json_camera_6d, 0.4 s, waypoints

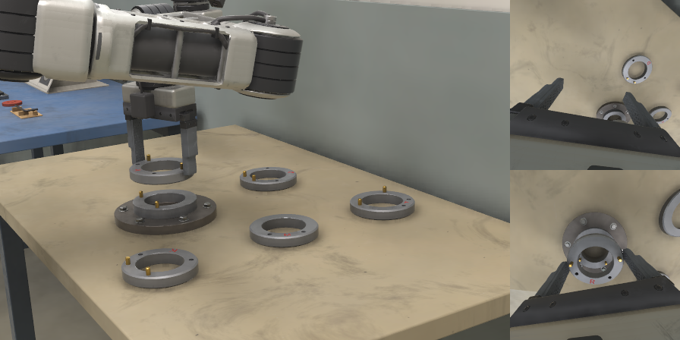R -142 -13 1251, 4 96 28, 79 14 -60, 100. L -106 -165 1456, 5 96 28, 72 16 -68, 110. Base. Camera 420, -4 -96 -28
{"right": {"position": [-0.142, -0.013, 1.251], "rotation": [0.615, -0.242, 0.750, 0.787, 0.139, -0.601], "gripper": 0.100}, "left": {"position": [-0.106, -0.165, 1.456], "rotation": [0.692, -0.232, 0.684, 0.720, 0.160, -0.675], "gripper": 0.110}, "base": [0.000, 0.000, 0.000]}

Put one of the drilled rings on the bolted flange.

{"right": {"position": [-0.141, 0.004, 1.257], "rotation": [0.622, -0.248, 0.743, 0.782, 0.137, -0.608], "gripper": 0.090}, "left": {"position": [-0.106, -0.165, 1.455], "rotation": [0.692, -0.232, 0.684, 0.720, 0.159, -0.675], "gripper": 0.110}, "base": [0.000, 0.000, 0.000]}
